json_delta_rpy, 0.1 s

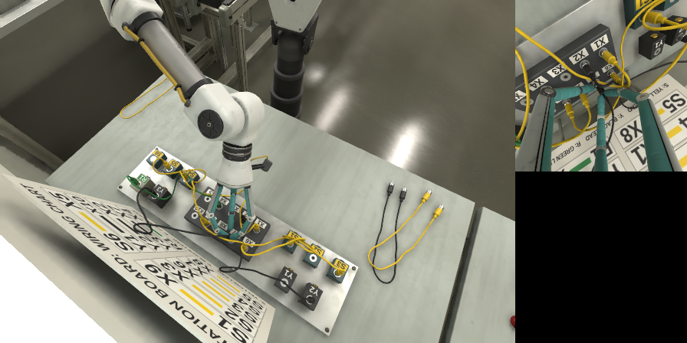R 676 125 80, 59 15 -80, 70 40 59, 17, tips 0 -22 199, 6 11 200, -9 5 200. Base. Camera 772 260 688, -40 -22 -89, -45 89 -2

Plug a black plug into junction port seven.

{"arm": {"grip": 0.01, "middle": {"middle_x": -1.7, "middle_y": -0.4, "middle_z": 0.0}}}
